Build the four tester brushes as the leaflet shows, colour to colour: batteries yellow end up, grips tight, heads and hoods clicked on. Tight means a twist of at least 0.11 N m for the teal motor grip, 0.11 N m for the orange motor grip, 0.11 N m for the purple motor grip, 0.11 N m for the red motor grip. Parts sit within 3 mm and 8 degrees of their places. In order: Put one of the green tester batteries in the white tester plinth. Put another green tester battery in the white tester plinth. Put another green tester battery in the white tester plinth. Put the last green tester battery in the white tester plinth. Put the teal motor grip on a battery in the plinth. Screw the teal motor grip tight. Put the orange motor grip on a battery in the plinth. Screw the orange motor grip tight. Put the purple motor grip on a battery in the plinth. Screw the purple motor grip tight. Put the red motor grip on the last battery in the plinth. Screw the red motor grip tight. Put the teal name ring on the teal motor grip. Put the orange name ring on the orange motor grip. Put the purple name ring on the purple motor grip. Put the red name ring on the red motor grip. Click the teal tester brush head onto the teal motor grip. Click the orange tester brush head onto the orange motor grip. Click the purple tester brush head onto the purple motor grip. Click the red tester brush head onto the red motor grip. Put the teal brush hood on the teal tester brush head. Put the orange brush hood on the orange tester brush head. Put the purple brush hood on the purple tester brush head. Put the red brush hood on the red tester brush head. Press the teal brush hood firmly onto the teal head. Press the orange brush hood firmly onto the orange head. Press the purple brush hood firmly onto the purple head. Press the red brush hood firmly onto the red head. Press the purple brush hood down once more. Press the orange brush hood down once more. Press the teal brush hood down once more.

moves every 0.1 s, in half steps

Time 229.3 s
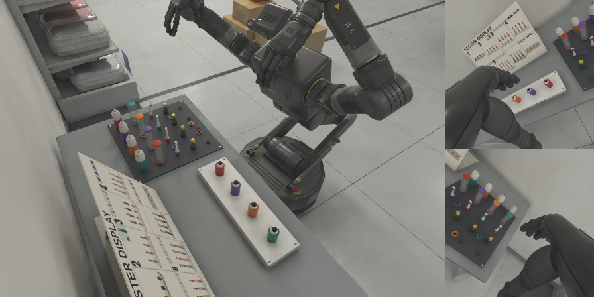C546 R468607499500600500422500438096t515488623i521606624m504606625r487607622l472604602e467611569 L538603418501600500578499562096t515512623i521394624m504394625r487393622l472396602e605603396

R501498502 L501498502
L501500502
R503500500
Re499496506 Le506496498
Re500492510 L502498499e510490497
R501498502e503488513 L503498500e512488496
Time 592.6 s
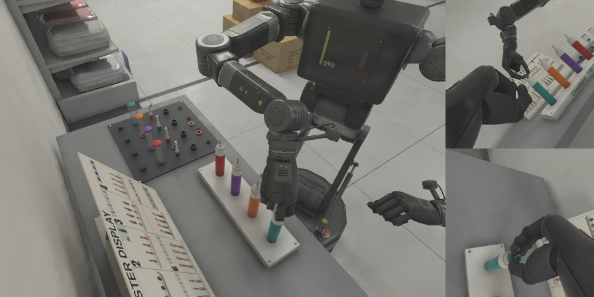C546 R537643336503600503488504401013t515531624i524558625m506560625r490543557l478541552e495594427 L596657340422561489562577485000t535435602i521458564m506460564r490462559l478463555e706603365

R500504503
R501504502
R501504502
R501504502
R500504503
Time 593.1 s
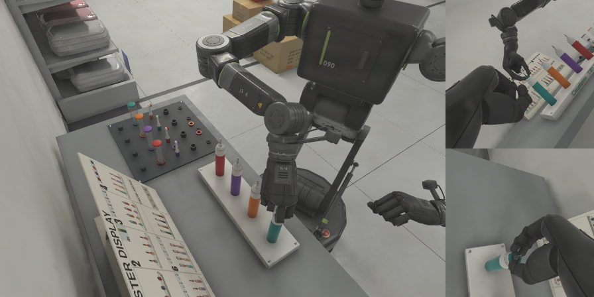C546 R537645336503600504488504401013t515531624i524558625m506560625r490543557l478541552e496595427 L596657340422561489562577485000t535435602i521458564m506460564r490462559l478463555e706603365

R500502503
R500500503
hold
hold
hold
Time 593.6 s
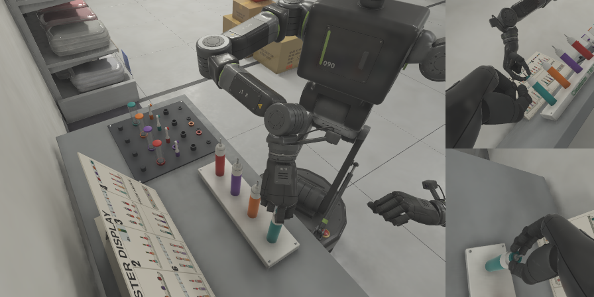C546 R537645336503600504488504401013t515531624i524558625m506560625r490543557l478541552e496595427 L596657340422561489562577485000t535435602i521458564m506460564r490462559l478463555e706603365

Rt500506499i500498500m500497499
Rt500502500i500499500m500499500
Rt500499500i500500499m500501500
Rt500499500i500501500m500501500
Rt500498500i500502500m500502500
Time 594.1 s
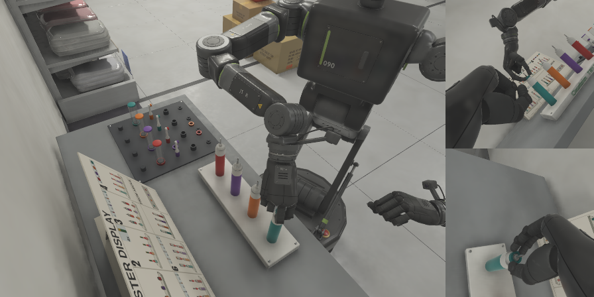C546 R537645336503600504488504401016t515530625i524559626m506562625r490543557l478541552e496595427 L596657340422561489562577485000t535435602i521458564m506460564r490462559l478463555e706603365

Rt500498500i500503500m500503500
Rt500495500i500508500m500506500r500499501l500500501
R500498503t500494500i499510500m500508500r500500503
Rm500506500r500500504l501497503
Ri500504500r500499504l501498504
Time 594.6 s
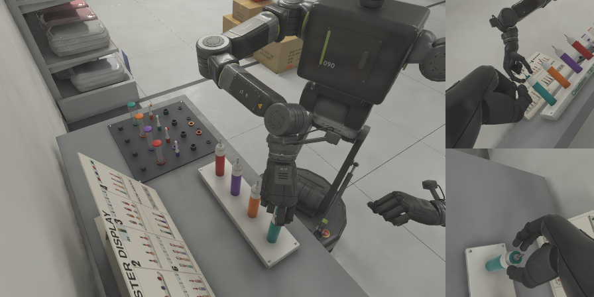C546 R537645336503600504488504401032t515523625i523570626m506570625r490542561l479539555e496595427 L596657340422561489562577485000t535435602i521458564m506460564r490462559l478463555e706603365

Rr500500503
Rr500500502l500500502
Rr500500502l500500502
hold
Rl500500502
Rr500499501
hold
R500496503r500499501
R500486503e499486498
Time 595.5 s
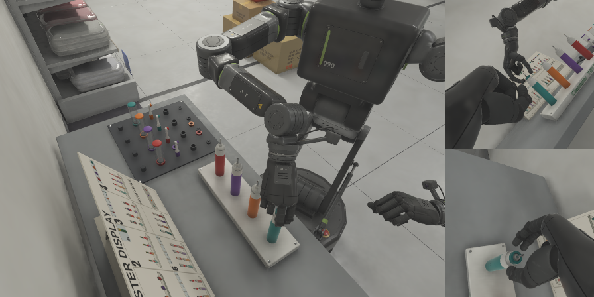C546 R537645336503600504488504401033t514523625i524571626m506571625r490540565l479539560e496595427 L596657340422561489562577485000t535435602i521458564m506460564r490462559l478463555e706603365

R500474503
R497460503
R497450505
R487446519500504500500
R478448536498508501500
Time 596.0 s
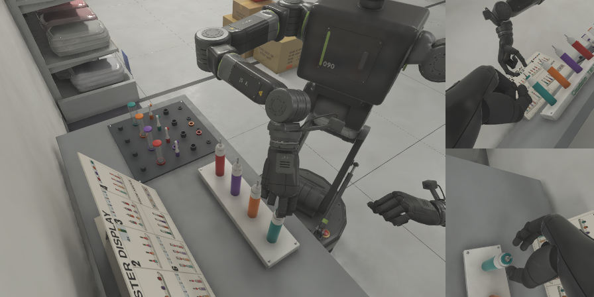C546 R536635337503600503487504401033t514523625i524571626m506571625r490540566l479539560e494590428 L596657340422561489562577485000t535435602i521458564m506460564r490462559l478463555e707603365

R462464562498516501500
R450484582498520501500e454486564
R445496594498522501500e451490576
R443498598498524501500e453494582
R442500599501524502500e457498584
